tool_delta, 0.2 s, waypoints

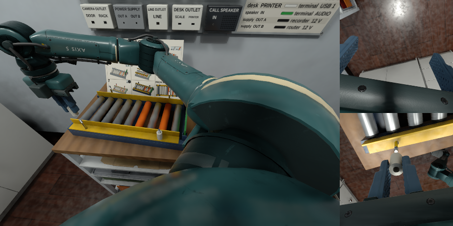R -334 291 313, 0 100 0, 99 0 -16, 19. L -526 198 -134, 0 100 0, -57 0 -82, 110. Base. Head -56 45. Camera 455, 0 71 71, 100 0 0

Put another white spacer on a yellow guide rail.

R500500511500500500490 L500500500 B500500500 E501500
